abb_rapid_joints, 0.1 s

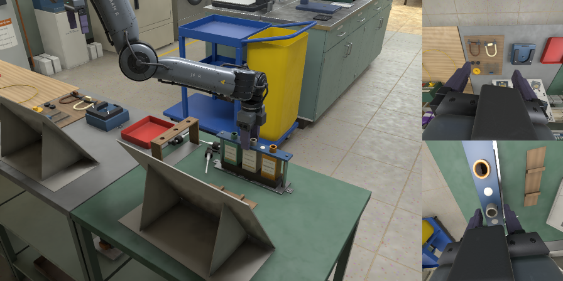R joints 3 16 30 68 -47 -73 93, 377 -491 134, 1 0 -100, -98 -20 -1, 49. L joints -1 81 -22 131 -79 -22 131, 264 381 358, 0 0 -100, 0 -100 0, 94. Torso joints 778. Base. Camera -417 -1161 782, 58 62 -53, 73 -69 -1
T_ROB_R: MoveAbsJ [2.6,15.6,30.3,68.3,-47.1,-73.0,92.9], vmax, fine, tool0;
T_ROB_R: g_MoveTo 49.0;
T_ROB_L: MoveAbsJ [-1.4,80.5,-21.7,131.2,-78.6,-22.3,130.7], vmax, fine, tool0;
T_ROB_L: g_MoveTo 94.0;
Set_torso [778.0];
Set_base [0.0,0.0,0.0];

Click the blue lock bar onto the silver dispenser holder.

T_ROB_R: MoveAbsJ [2.7,15.6,30.3,68.3,-47.2,-73.1,92.9], vmax, fine, tool0;
T_ROB_R: g_MoveTo 55.4;
